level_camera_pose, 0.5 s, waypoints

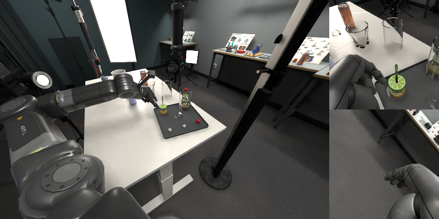R 542 161 -104, 0 100 0, 63 0 77, 96, tips 15 -12 123, 21 106 124, 4 106 125, -13 107 122, -28 104 102. L -59 336 483, 49 87 9, 17 0 -98, 29, tips 15 -17 125, 15 -77 125, 7 -44 74, -10 -40 66, -22 -39 60. Base. Head 39 36. Camera 461, -3 62 78, 100 4 0
R635540224500600500563500577096t500500500i500500500m500500500r500500500l500500500 L485584371549587509517500402029t500500500i500500500m500500500r500500500l500500500 B500500500 E500500

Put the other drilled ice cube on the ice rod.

R636540224 L508593368544587523548500412029l501500499
